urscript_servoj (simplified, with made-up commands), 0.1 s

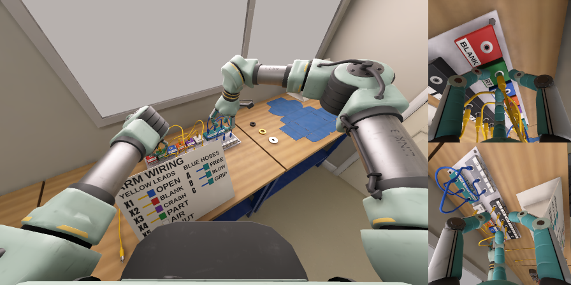R joints 103 16 -104 78 -105 85 61, 605 -38 283, 17 12 -98, -89 44 -10, 38, tips 0 -27 147, 24 13 147, -24 14 147. L joints 87 -9 125 57 68 65 -28, 646 313 62, 18 -8 -98, 74 66 8, 39, tips 0 27 146, 24 -14 147, -23 -14 146. Torso joints 496. Base. Head 0 46. Camera 109 0 683, 69 0 -72, 0 -100 0
right: servoj([1.8012, 0.2793, -1.8207, 1.3548, -1.8305, 1.4797, 1.0683])
right: rq_move(186)
right: set_thumb([0.000, -0.027, 0.147])
right: set_index([0.024, 0.013, 0.147])
right: set_middle([-0.024, 0.014, 0.147])
left: servoj([1.5111, -0.1576, 2.1748, 0.9958, 1.1831, 1.1318, -0.4828])
left: rq_move(186)
left: set_thumb([0.000, 0.027, 0.146])
left: set_index([0.024, -0.014, 0.147])
left: set_middle([-0.023, -0.014, 0.146])
set_torso([0.496])
set_base([0.000, 0.000, 0.0000])
set_head([0.0015, 0.8001])

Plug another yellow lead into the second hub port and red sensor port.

right: set_thumb([0.000, -0.028, 0.147])
right: set_index([0.024, 0.014, 0.147])
left: servoj([1.5475, -0.1704, 2.1719, 1.0361, 1.1695, 1.1537, -0.5033])
left: set_index([0.023, -0.014, 0.147])
left: set_middle([-0.023, -0.014, 0.147])
set_base([0.000, 0.000, 0.0002])
